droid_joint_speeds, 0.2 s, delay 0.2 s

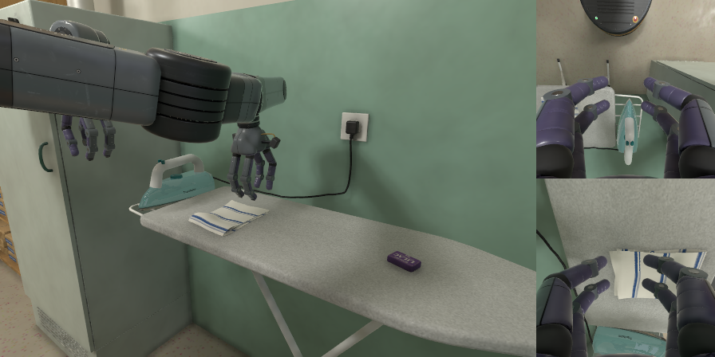R joints 75 38 -74 63 -108 86 23, 763 -227 960, 11 -3 -99, -99 -2 -11, 56, tips 22 -38 176, 22 38 176, -22 38 176, -22 -38 176. L joints 92 50 -86 113 -87 95 154, 478 89 1076, 0 0 -100, 0 100 0, 55, tips 22 37 176, 22 -37 176, -22 -37 176, -22 37 176. Torso joints 684. Camera 67 -763 1240, 79 55 -27, 58 -82 1

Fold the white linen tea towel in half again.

[0.00, -0.22, 0.00, -0.50, -0.11, -0.32, -0.24, 0.63, 0.000, 0.000, 0.000, 0.000, 0.000, 0.000, 0.000, 0.000, 0.000, 0.000, 0.000, 0.000, 0.00, 0.00, 0.00, 0.01, 0.00, 0.00, 0.00, 0.63, 0.000, 0.000, 0.000, 0.000, 0.000, 0.000, 0.000, 0.000, 0.000, 0.000, 0.000, 0.000, 0.000]
